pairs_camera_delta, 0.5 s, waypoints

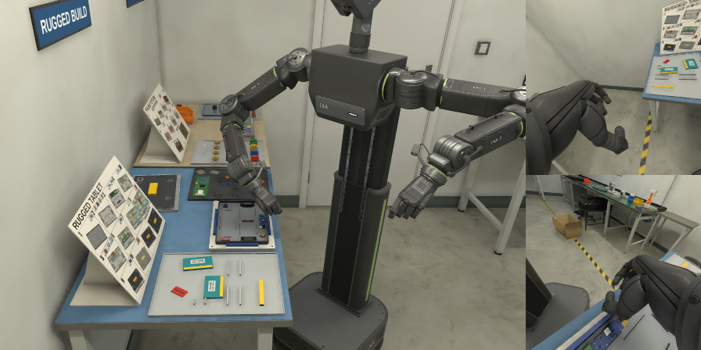R 45 127 1505, 34 67 66, 55 43 -71, 6, tips 15 26 91, 15 53 91, 6 37 62, -9 33 56, -18 33 50. L 336 99 1074, -26 74 62, 68 -31 66, 30, tips 13 -10 91, 13 -69 92, 5 -37 62, -8 -33 56, -18 -32 49. Base. Camera 875, 3 -89 -46

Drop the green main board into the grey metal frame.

R: position x=+0 y=+1 z=-2 rotation rx=+0.1 ry=+0.0 rz=+0.0 grip=+1 index index_x=+0 index_y=+0 index_z=+0 middle middle_x=+0 middle_y=+0 middle_z=+0 ring ring_x=+0 ring_y=+0 ring_z=+0 little little_x=+0 little_y=+0 little_z=+0 | L: position x=+0 y=+3 z=-2 rotation rx=+0.1 ry=+0.0 rz=-0.1 grip=+1 thumb thumb_x=+1 thumb_y=+0 thumb_z=+0 middle middle_x=+0 middle_y=+0 middle_z=+0 ring ring_x=+0 ring_y=+0 ring_z=+0 little little_x=+0 little_y=+0 little_z=-1 | base forward=-3 left=-5 turn_left=+1.4
